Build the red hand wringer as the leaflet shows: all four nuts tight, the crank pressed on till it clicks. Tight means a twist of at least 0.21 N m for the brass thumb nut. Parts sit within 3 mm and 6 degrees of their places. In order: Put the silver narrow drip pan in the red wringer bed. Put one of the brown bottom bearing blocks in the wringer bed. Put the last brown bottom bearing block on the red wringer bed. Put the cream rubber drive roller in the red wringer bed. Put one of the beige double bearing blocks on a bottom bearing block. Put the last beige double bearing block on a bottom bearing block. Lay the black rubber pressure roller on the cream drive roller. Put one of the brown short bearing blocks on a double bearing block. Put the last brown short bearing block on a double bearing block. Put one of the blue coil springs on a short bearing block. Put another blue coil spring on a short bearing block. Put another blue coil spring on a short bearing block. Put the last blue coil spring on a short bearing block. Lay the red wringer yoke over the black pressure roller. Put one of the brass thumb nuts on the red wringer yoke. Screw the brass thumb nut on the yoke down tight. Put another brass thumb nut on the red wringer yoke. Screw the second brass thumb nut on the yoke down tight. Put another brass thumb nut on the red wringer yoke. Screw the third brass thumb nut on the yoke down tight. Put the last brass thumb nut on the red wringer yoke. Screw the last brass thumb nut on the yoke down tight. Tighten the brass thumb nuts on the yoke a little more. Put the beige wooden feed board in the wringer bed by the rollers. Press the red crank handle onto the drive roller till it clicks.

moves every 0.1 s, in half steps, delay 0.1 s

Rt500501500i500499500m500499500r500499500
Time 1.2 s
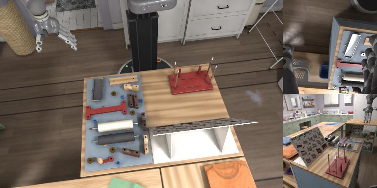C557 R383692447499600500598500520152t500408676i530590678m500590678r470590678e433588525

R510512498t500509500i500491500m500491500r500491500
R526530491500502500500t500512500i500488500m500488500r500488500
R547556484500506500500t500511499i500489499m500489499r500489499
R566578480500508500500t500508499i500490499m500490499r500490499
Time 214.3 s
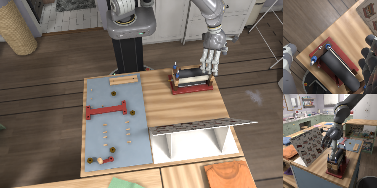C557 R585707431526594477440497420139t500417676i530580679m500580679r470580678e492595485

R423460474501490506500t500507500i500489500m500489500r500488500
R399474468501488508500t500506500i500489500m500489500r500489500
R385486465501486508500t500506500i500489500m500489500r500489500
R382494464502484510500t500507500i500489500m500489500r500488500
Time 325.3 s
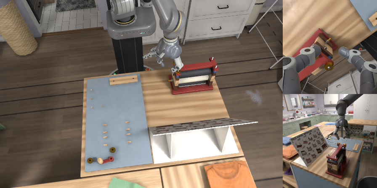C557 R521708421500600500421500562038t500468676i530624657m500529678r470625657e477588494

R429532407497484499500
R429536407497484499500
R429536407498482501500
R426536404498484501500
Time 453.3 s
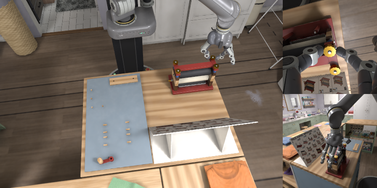C557 R586715445500600500599500485025t500474675i530595676m500523678r470600674e501604474

Rt500497500
Rt500499500i500508496m500503500r500507496
Rt500499500i500517491r500514491
Rt500499500i500517490m500502500r500516490
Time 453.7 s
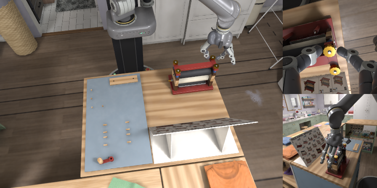C557 R586715445500600500599500485031t500472675i530600674m500526678r470605672e501604475

Ri500516489r500515489
Rt500499500i500513490m500501500r500510492
Rt500499500i500510492
Ri500506495r500504497
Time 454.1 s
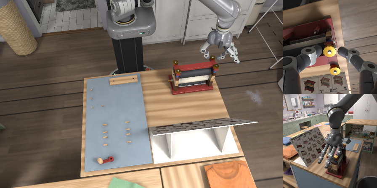C557 R586715445500600500599500485034t500471676i530620661m500528678r470622660e501604475

Ri500503497
R499500498500488500500i500502498
R500500500500466500500
R501500502500448500500r500502498e492508482
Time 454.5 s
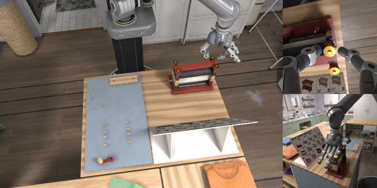C557 R586716445500600500600500493034t500470676i530624657m500528678r470623658e501604474

R501500502500442500500
R500500500500454500500
R500500500500476500500
hold
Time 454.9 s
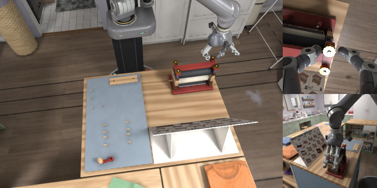C557 R586716445500600500596500529034t500470676i530624657m500528678r470623659e499605471

hold
Rt500503500m500497500r500502498
Rt500504500m500495500
Rt500504500
Rt500504500m500495500
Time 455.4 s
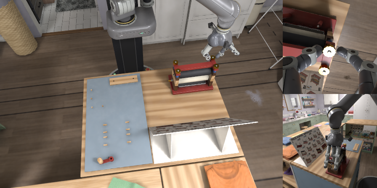C557 R586716445500600500595500530029t500473676i530624657m500525678r470622659e499605471

Rt500499500m500495500
Rt500503499m500495498r500502498
Rt500512496i500496504m500482493r500499500
Rt500522492i500493506m500470486r500496503
Rt500524490i500493506m500467483r500493505
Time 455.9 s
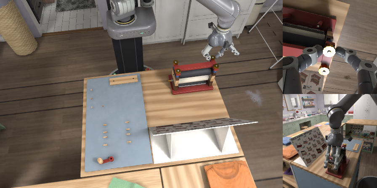C557 R586716445500600500595500530023t500474675i530624657m500521677r470621661e499605471

Rt500524490i500492506m500466483r500494504
R500498500500502500500t500524490i500492506r500496503
R500498500500516500500i500492506
R498498501500532500500i500492505r500501499
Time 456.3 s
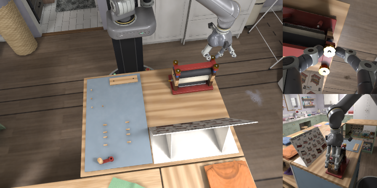C557 R586716445500600500595500530021t500476675i530614665m500520677r470607671e499605471

R498498501500538500500i500492505
R501500502501540502500i500492505
R499500503501540502500i500492505
R500500504500538500500
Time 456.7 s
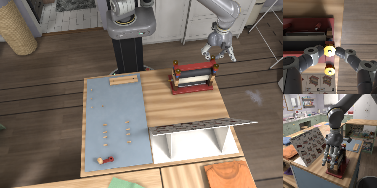C557 R586716445499600500600501503020t500476675i530605672m500520677r470604673e501605472

R501500502500524500500
R500500500500508500500
hold
hold
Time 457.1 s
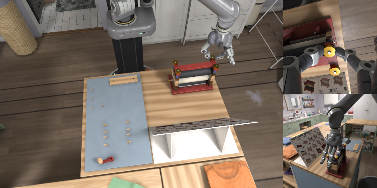C557 R586716445499600500599501486020t500476675i530599675m500520677r470603673e501604474

Rt500513495m500480492r500503498
Rt500501500m500498500r500501500
Rt500499500m500501500
Rt500498500m500502500
Rt500497500m500503500r500500501
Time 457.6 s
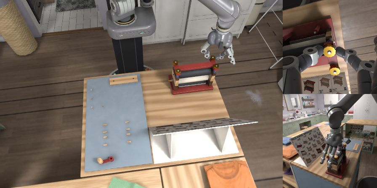C557 R586716445499600500599501486024t500474675i530599675m500522678r470603673e501604474

Rt500497500r500498501
Rt500497500i500503498m500504500r500502499
Rt500499500i500511494r500508495
R497498499t500499500i500515491m500503500r500517489
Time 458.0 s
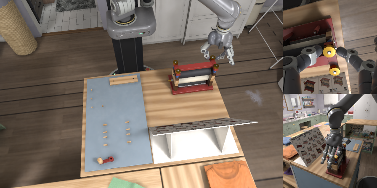C557 R586716445499600500599501485031t500471676i530600674m500525677r470600675e501605474

Ri500513491r500518487
Rt500499500i500508494
Ri500505496m500501500r500506495
Ri500506495r500505496
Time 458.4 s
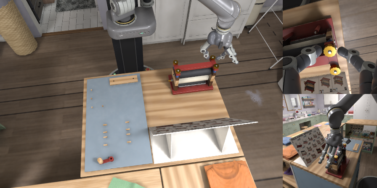C557 R586716445499600500599501485033t500470676i530613667m500527678r470617664e501604474

R500500500r500505496
Ri500505496r500505496
R501500502500490500500r500505495
R501500502500466500500i500505496r500504496
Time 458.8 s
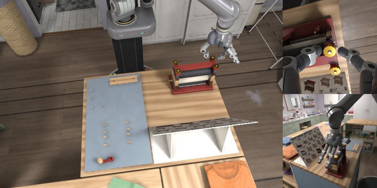C557 R586716445499600500599501486034t500470676i530615665m500528678r470621660e501604474

R500500500500446500500i500505496r500504496
R497500499500442500500i500505496r500503497
R500500500500454500500i500505496
R500500500500478500500i500505495
